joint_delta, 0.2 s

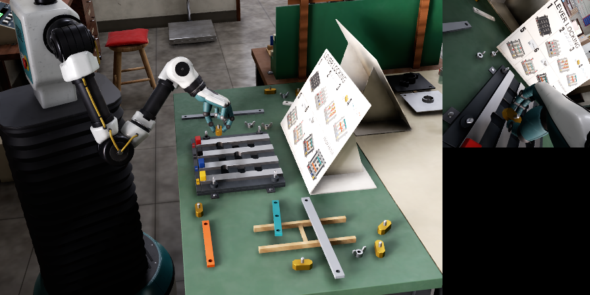R joints 6 14 131 -12 -103 15, 386 -347 88, -9 -22 -97, 92 -38 0, 15, tips 16 31 124, 24 62 125, 7 60 125, -10 43 56, -22 42 51. Torso joints 327. Base. Camera -277 -1641 877, 39 76 -51, 87 -48 -5

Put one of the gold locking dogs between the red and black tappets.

R493500497500509503485t502516495i499493498m499492497r500500500l500500500
